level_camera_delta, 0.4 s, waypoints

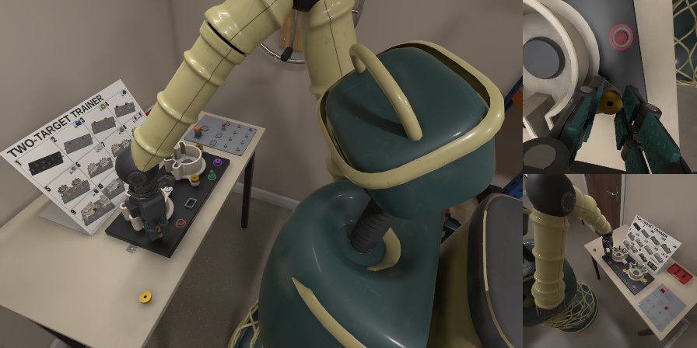R -227 660 430, 0 100 0, 67 0 -75, 24. Base. Camera 737, 7 70 71, 100 -9 0

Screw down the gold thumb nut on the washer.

R500499500500500500515 B500500500
